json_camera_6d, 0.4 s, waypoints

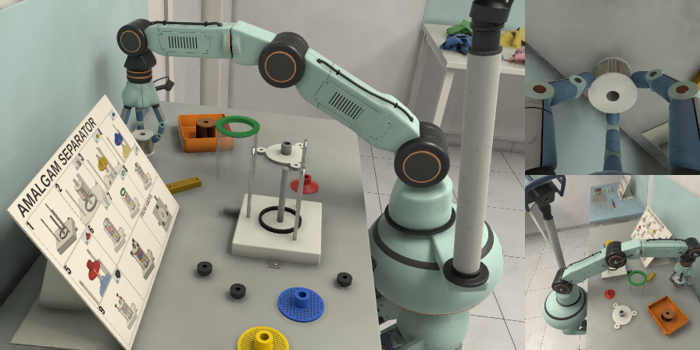R -306 -101 1329, -7 86 50, 31 50 -81, 48, tips 0 -32 146, 28 16 145, -27 16 146. Base. Camera 685, 7 -86 -51
{"arm": {"position": [-0.306, -0.101, 1.329], "rotation": [0.949, -0.095, 0.301, 0.307, 0.495, -0.812], "gripper": 0.048, "thumb": [0.000, -0.032, 0.146], "index": [0.028, 0.016, 0.145], "middle": [-0.027, 0.016, 0.146]}, "base": [0.000, 0.000, 0.000]}

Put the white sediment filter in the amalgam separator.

{"arm": {"position": [-0.305, -0.101, 1.328], "rotation": [0.949, -0.095, 0.301, 0.307, 0.499, -0.810], "gripper": 0.033, "thumb": [0.000, -0.006, 0.135], "index": [-0.004, -0.002, 0.129], "middle": [0.004, -0.003, 0.128]}, "base": [-0.055, 0.036, 0.046]}
